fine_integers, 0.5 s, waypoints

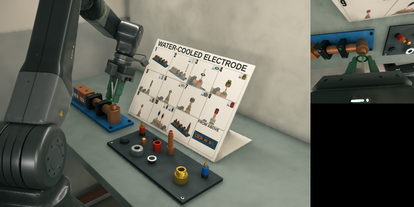R 511 277 103, -37 6 -93, -17 -99 0, 34. Base. Camera -155 -508 555, 68 60 -42, 66 -75 0
51109,27700,10345,-30419,2588,5990,3387,0,0,0

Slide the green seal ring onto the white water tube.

51140,27734,8946,-30395,2584,5856,2408,-1,-28,0
